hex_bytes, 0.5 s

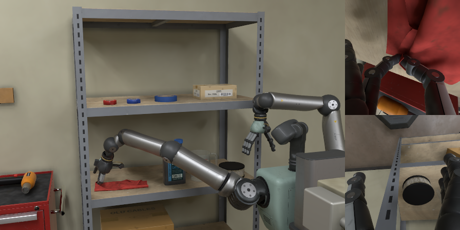R 419 434 1685, 0 100 0, -96 0 -27, 126, tips 0 -75 145, 23 74 147, 0 74 147, -23 74 147. L -380 603 1733, -35 89 30, 17 38 -91, 0, tips 0 5 144, 23 -87 142, 0 -7 149, -23 -78 145. Camera 623, 0 15 99, 100 1 0

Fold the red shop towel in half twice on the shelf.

8048007FF80080080000080080080080080080080080080080080080075383E5A59A676C831FF3800800800800800800800800800800800800
